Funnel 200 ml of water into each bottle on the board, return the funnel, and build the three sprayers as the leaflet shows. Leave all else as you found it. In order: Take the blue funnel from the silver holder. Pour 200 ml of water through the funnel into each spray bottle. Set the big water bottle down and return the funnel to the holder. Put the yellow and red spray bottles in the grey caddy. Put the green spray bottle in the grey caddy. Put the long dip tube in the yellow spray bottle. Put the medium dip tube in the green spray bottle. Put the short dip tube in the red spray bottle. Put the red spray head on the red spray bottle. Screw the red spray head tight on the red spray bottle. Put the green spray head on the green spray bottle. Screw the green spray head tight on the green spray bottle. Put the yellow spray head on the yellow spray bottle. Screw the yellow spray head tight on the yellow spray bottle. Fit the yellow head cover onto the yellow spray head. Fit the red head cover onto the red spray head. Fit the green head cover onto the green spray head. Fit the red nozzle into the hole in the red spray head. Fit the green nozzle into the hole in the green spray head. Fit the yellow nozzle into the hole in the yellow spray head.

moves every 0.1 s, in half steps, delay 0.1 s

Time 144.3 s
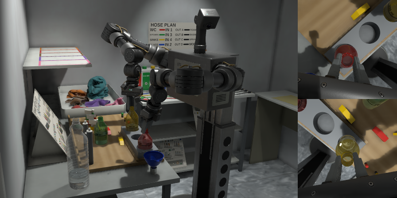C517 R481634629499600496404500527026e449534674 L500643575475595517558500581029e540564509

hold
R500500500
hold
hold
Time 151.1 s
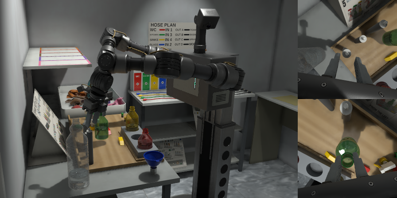C517 R443633603497600493410500543027e448540665 L441624546473595516551500586035e521554534

R534470499
R539474497
R548480498
R552484498 L501502502
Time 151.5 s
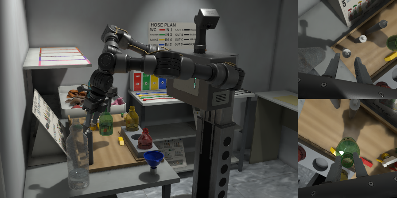C517 R451627602497600493410500543027e450535665 L441624546473595516551500586035e521554534

R555486500 L500502500
R557490499e512484487 L500504500
R557494499e514486485 L500504500
R559498498e512490481 L498506501
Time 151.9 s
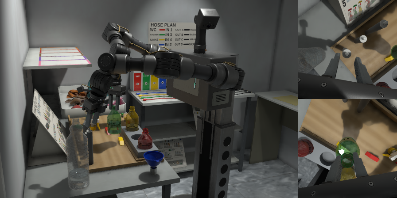C517 R461625602497600493410500543027e452533664 L440625546473595516551500586035e521554534

R559498498e512492481 L498508501500498500500
R561498498 L498508501
R559500498 L498510501
R558500496 L498510501
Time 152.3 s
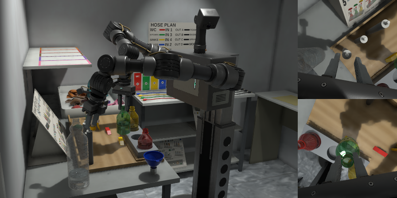C517 R473625602497600493410500543027e454531660 L440626546473595516551500586035e521556534

R559500498 L496512501
R555500500 L496510501
R549502500 L496510501
R540506499 L497510503
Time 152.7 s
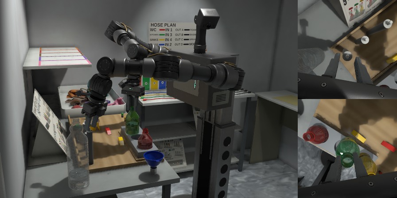C517 R484626602497600493410500543027e457530655 L439629546473595516551500586035e520557535

R532508499 L497510503
R523508500 L498508501
R515508499 L498504501
R508508499 L498502501
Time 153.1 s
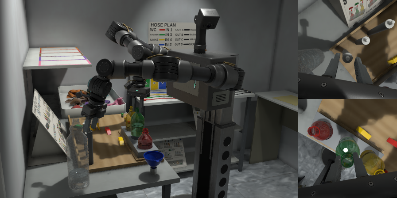C517 R490628601497600493410500543027e459531651 L439631546473595516551500586035e519558535

R504506501 L498502501
R503504501
hold
R500500500
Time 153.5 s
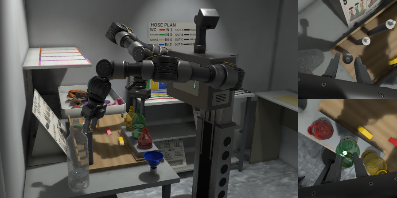C517 R491629601497600493410500543027e459532649 L438631546473595516551500586035e519559536

hold
hold
hold
R500502500
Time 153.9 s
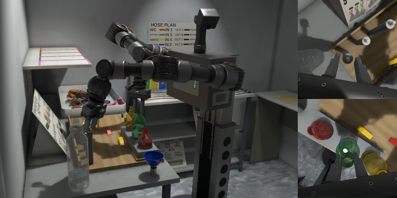C517 R491629601497600493410500543027e459532649 L438631546473595516551500586035e519559536

R500506500
R500508500
R500510500
R500510500
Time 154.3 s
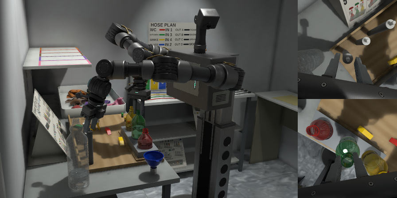C517 R491631601497600493410500543027e458533649 L438631546473595516551500586035e519559536

R501510502
R501510502
R501510502
R500510500
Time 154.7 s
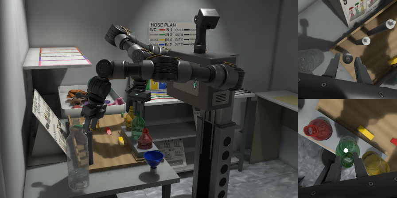C517 R491633601497600493410500543027e458535648 L438631546473595516551500586035e519559536

R500510500
R500510500
R500510500
R502510499 L501500502
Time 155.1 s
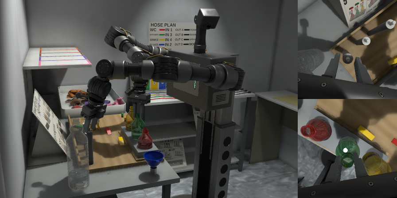C517 R490636601497600493410500543027e457537647 L438631546473595516551500586035e519559536

R503510501e502502493
R501510502e502502495
R501508502
R500508500
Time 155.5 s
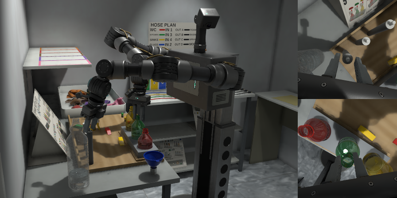C517 R491638602497600493410500543027e457539646 L438631546473595516551500586035e519559536

R500504500
R500504500
R503504501
R503506501
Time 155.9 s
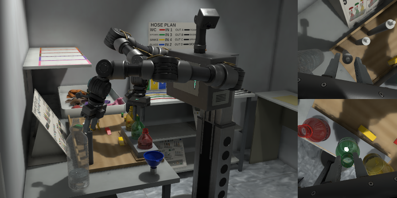C517 R490639602497600493410500543027e457539646 L438631546473595516551500586035e519559536

R502506499
R500506500
R500498500
hold
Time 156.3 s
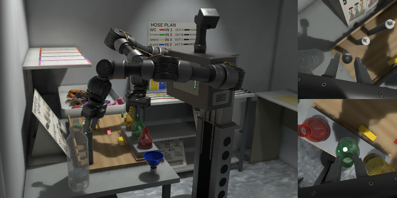C517 R491640602497600493410500543027e457540645 L438631546473595516551500586035e519559536

hold
hold
hold
hold
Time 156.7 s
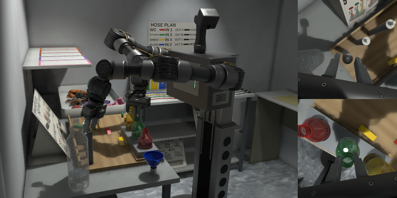C517 R491640602497600493410500543027e457540645 L438631546473595516551500586035e519559536

R500500500500500500523
hold
hold
hold
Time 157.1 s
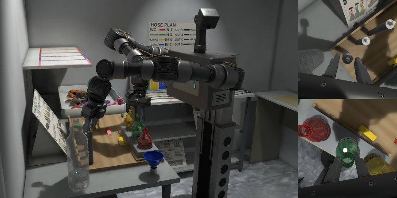C517 R491640601497600494410500543038e457540645 L438631546473595516551500586035e519559536

hold
hold
hold
hold
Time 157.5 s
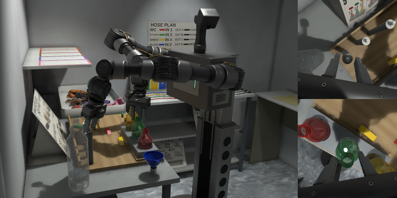C517 R491640601497600493410500543050e457540645 L438631546473595516551500586035e519559536

L500500500500500500496
hold
hold
L500498500500500500496
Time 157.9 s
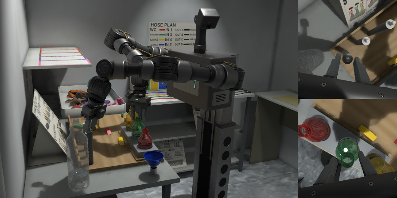C517 R491640601497600493410500543050e457540645 L438631546473595516551500586031e519559536

hold
L500498500500500500496
hold
L500500500500500500496
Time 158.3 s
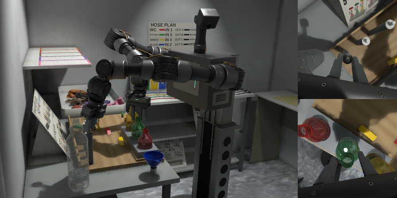C517 R491640602497600493410500543050e457540645 L438631546473595516551500586023e519559536

hold
L502500499500500500496
hold
L501500502500500500496
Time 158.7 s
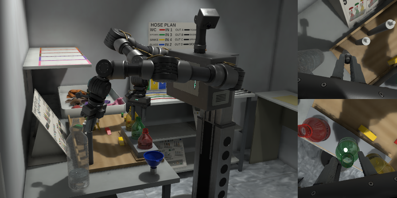C517 R491640602497600493410500543050e457540645 L438631546473595516551500586015e519559536

hold
L500500500500500500497
hold
hold
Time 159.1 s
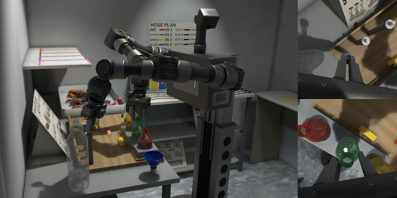C517 R491640602497600493410500543050e457540645 L438631546473595516551500586008e519559536

hold
L500500500500500500497
hold
hold
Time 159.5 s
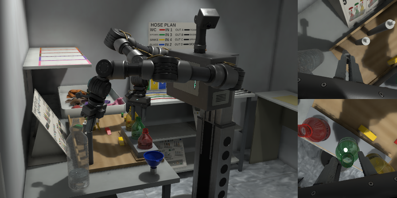C517 R491640602497600493410500543050e457540645 L438631546473595516551500586008e519559536

R500496500 L500498500
R500492500 L500494500
R500486500 L500490500
R501478502 L500484500
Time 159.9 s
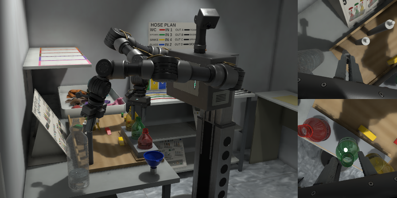C517 R491639601497600493410500543050e457539645 L438630546474595516551499586008e519559536

R501470502 L500478500
R500464500 L502474499
R500458500 L503468501
R497454503 L500460500
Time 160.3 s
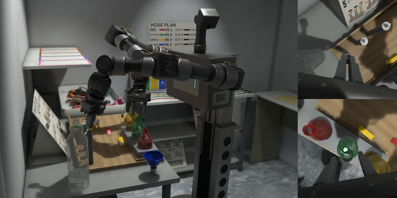C517 R491631601497600493410500543050e458534649 L438625546473595516551500586008e519556536

R491456512 L500452500
R486460522500498500500 L500448500
R477466531500496500500 L499442504
R470472540502494499500 L499438504
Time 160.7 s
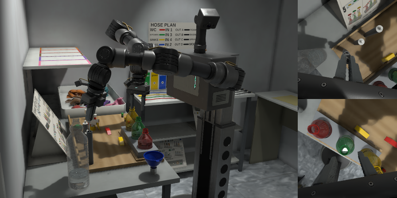C517 R488623605497600493409500542050e458528656 L438615546473595516551500586008e519549540

R461478552500492500500e483482567 L499436504e505454526
R456482560500490500500 L501436502e506454528
R452482563500490500500 L501434502
R449482565502490499500 L501436502
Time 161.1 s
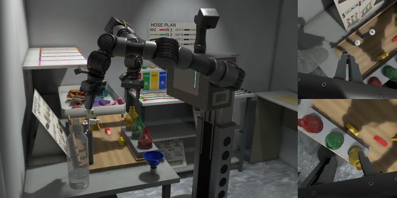C517 R480619615497600493407500537050e455526667 L438603547473595516551500586008e520543544

R447484565502492499500 L499436503e502464535
R447488565500492500500 L499438503
R451490566500490500500 L505442507
R456494568500490500500 L507450514
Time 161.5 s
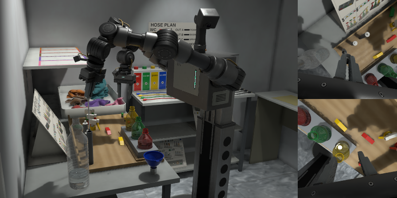C517 R468616630498600493405501530050e450527690 L438589548473595516551500586008e520534553

R458498572501490502500e500510585 L512460523500502500500
R460502572501490502500e503514586 L518468532500504500500e521466495
R464506572500490500500e502520584 L525480542500504500500e532462476
R469510575500490500500e503526586 L531488551500504500500e533466467
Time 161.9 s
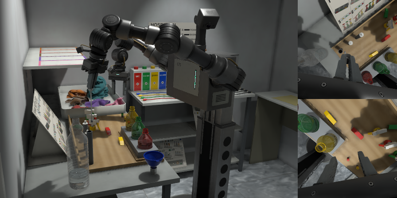C517 R461616643498600493403500524050e450529704 L441583553474595516552500585008e522530554

R470512576500490500500e507530587 L533496558500506500500
R470514578500490500500e511534585 L536498559500506500500
R468514577498490501500e515536586 L535500562500506500500
R470514576498490501500 L532498561502506499500
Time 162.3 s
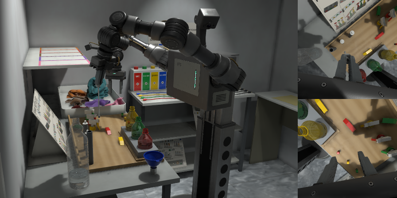C517 R454619658499600492401501516050e451535722 L448582564474595517555500583008e528524548

R472514576499492503500 L531498559502506499500
R471514580501492502500 L532498561500506500500e516482498
R470512578500490500500 L535498562500506500500e516480503
R472514578500490500500 L535498562e511484502
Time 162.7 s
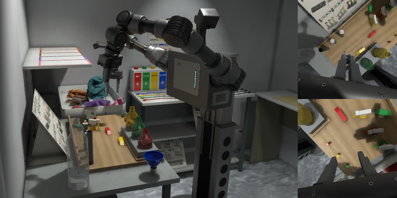C517 R448622676500600490400501509050e457547742 L455582578475595518559501581008e532521545

R472514571500490500500 L535498562502504499500
R474512564501492502500e527530548 L535498562502506499500
R480510552501494502500e526518537 L535500562500506500500
R486506539501496502500e523506528 L533500563500506500500
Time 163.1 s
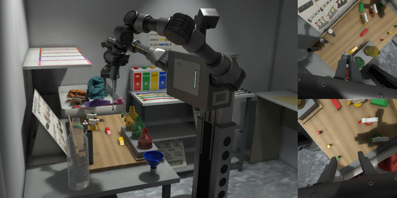C517 R443624688500599490400500503050e462553751 L461581590475595519561500579008e533519545

R490504527500496500500e514502516 L533502565
R493500517e510500509 L533502563501504497500
R496500508 L533502563501506497500
R499500503 L533502563
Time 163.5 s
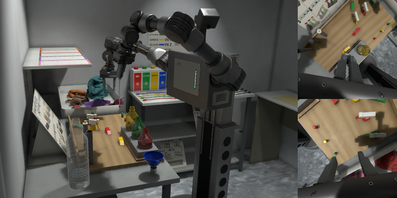C517 R441625693500599489400500501050e465554755 L467582603476595520563500577008e532518548

L533502563500504500500
L535504562500504500500
L531502559500504500500
L530504555500504500500
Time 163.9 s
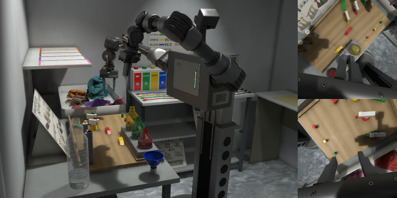C517 R441625693500599489400500501050e465554755 L474582615477595520566500576008e531518553

L526506548
L524510543502504499500
L518512532
L513512525e496498512
